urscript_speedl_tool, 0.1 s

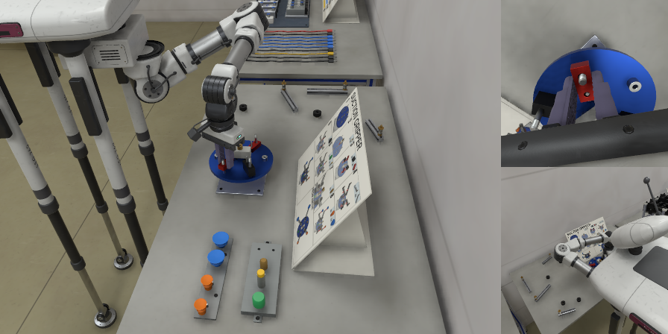R -106 706 887, 0 100 0, -79 0 61, 20. Base. Camera 820, -3 63 77, 100 5 0

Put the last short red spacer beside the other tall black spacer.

speedl(in_tool([0.001, 0.000, 0.024, 0.00, 0.00, 0.00]), a=5)
rq_move(255)
set_base([0.000, 0.000, 0.00])
